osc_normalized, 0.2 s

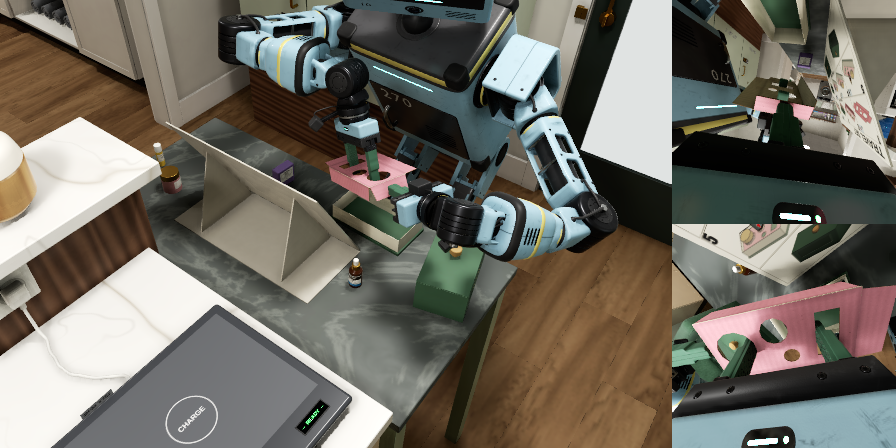R 410 78 180, 14 36 -92, -31 -87 -39, 75. L 449 187 216, -32 -87 -36, 94 -35 1, 0. Base. Camera 1226 692 1022, -54 -46 -70, -65 76 0

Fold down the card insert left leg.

[0.000, 0.000, 0.000, 0.000, 0.000, 0.000, -0.19, 0.003, 0.005, -0.068, 0.000, 0.000, 0.000, 1.00, 0.000, 0.000, 0.000]
